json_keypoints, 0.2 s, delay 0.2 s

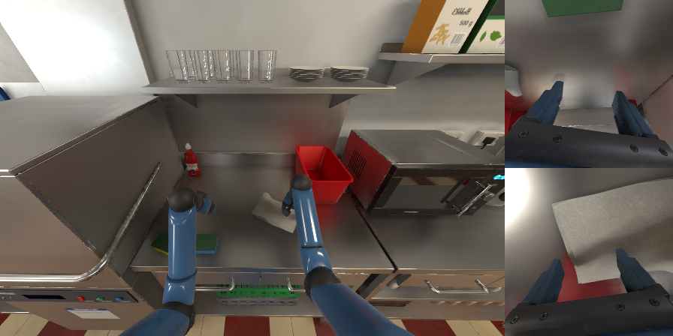R 646 -187 31, 19 -4 -98, 46 89 5, 80. L 593 200 130, 59 -2 -81, 21 97 13, 75. Camera 119 1 664, 82 1 -58, 1 -100 0
{"right": {"points": [623.4, -181.6, 148.9, 622.6, -231.1, 28.7, 668.7, -142.6, 33.5]}, "left": {"points": [523.0, 202.4, 226.8, 603.4, 246.3, 135.8, 583.1, 154.3, 123.2]}}

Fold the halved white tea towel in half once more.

{"right": {"points": [630.1, -184.9, 133.0, 625.8, -231.0, 12.1, 670.6, -145.3, 16.6]}, "left": {"points": [522.8, 202.5, 227.0, 603.2, 246.3, 136.0, 582.9, 154.3, 123.4]}}
